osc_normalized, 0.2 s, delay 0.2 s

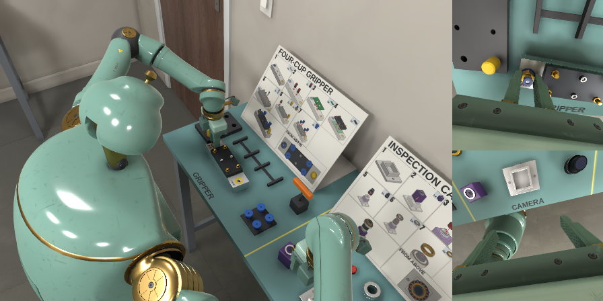R 375 -333 996, -1 0 -100, 0 -100 0, 110. L 472 281 851, 1 0 -100, -11 -99 0, 22. Base. Camera 30 -563 1828, 34 59 -73, 87 -50 0

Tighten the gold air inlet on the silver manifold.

[0.000, 0.000, 0.000, 0.000, 0.000, 0.000, -1.00, 0.000, 0.000, 0.000, 0.002, 0.001, -0.014, 1.00, 0.000, 0.000, 0.000]
